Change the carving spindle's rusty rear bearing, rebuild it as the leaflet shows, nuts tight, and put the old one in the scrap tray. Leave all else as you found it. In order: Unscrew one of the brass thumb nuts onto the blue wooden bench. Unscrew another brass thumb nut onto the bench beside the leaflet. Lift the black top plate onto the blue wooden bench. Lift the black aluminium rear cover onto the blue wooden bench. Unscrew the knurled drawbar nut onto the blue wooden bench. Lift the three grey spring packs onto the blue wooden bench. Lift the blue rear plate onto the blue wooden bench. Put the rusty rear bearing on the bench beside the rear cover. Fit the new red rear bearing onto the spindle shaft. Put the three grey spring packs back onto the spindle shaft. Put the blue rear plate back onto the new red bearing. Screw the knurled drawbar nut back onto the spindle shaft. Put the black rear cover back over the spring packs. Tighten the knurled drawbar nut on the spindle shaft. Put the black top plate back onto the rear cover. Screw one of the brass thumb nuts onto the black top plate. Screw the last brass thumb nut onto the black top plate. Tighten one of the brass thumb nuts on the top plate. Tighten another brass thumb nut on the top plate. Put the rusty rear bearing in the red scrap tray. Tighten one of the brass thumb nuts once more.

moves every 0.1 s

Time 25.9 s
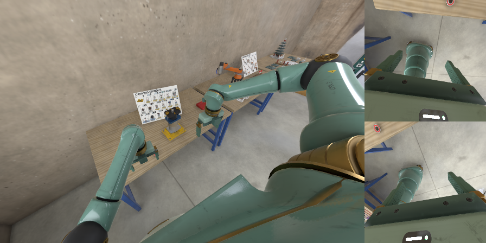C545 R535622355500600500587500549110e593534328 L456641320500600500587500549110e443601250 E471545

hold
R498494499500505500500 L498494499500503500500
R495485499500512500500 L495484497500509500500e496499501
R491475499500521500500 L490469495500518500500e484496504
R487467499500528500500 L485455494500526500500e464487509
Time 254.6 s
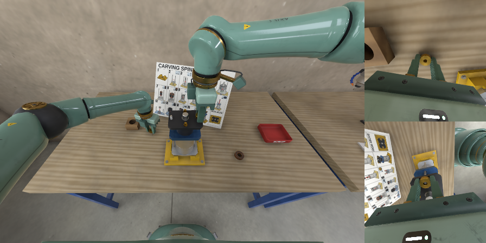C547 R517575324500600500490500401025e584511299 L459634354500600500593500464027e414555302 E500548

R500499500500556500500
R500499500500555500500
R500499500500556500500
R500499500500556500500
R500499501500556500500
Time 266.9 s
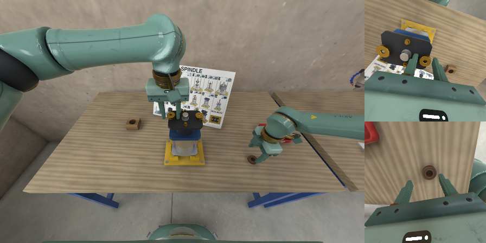C548 R582626315500600500501500400066e628537270 L492573323500600500401500488037e422521304 E500548

L500500499500444500500
L500499499500444500500
L500499499500445500500
L500499499500445500500
L500499500500445500500
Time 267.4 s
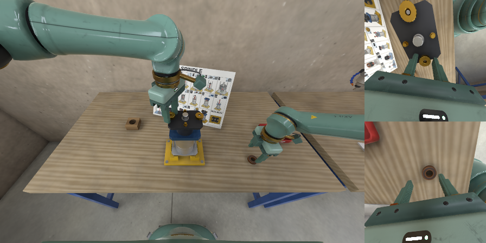C548 R582626315500600500501500400066e628537270 L492573323500600500461500408037e423509301 E500548

L500499500500444500500
L500499499500444500500
L500499499500445500500e509476489
L500499499500444500500
L499499500500444500500e509484492
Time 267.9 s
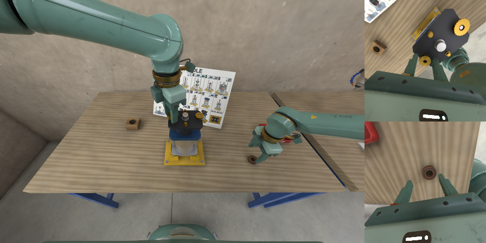C548 R582626315500600500501500400066e628537270 L492573323500600500560500420037e428497295 E500548

L499500500500445500500e502496498
L500500499500446500500e500500500
L500500499500445500500e500500500
L500499499500444500500e500499499
L500499500500444500500e500500500
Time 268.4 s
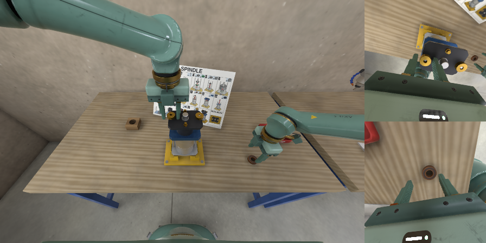C547 R582626315500600500501500400066e628537270 L492573323500600500599500512037e429495295 E500548

L500500500500444500500e498502501
L500500499500449500500
L500500499500468500500e503495497
L500499499500488500463
hold
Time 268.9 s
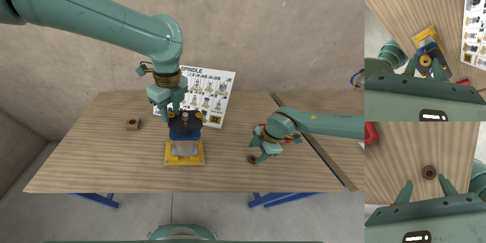C547 R582626315500600500501500400066e628537270 L492573323500600500568500573037e430494294 E500548

L500499500500504500500
L499500500500524500500
L499500500500544500500
L499500500500554500500
L500500500500557499500
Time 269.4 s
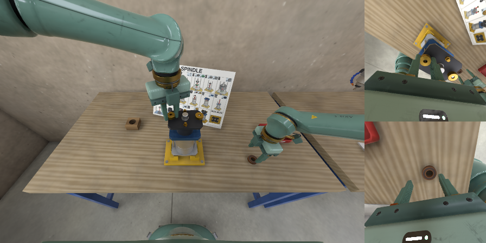C548 R582626315500600500501500400066e628537270 L492573323499600500596501528025e426500297 E500548

L500500500500556499500
L500500500500555499500
L500500500500555499500
L500500500500555499500
L500500500500555499500
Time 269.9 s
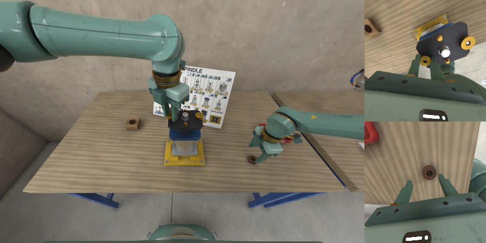C548 R582626315500600500501500400066e628537270 L492573323500600500572500431025e422513302 E500548

L500500500500556499500
L500500500500555499500
L501500499500555499500
L501500499500555500500
L501500499500555500500
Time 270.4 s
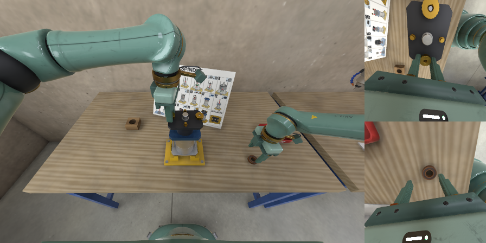C548 R582626315500600500501500400066e628537270 L492573323500600500476500403025e422524305 E500548

L500500499499555499500e502525504
L500500499499556500500
L500500499500556500500
L500500498500556500500
L500500498500556500500e505524501
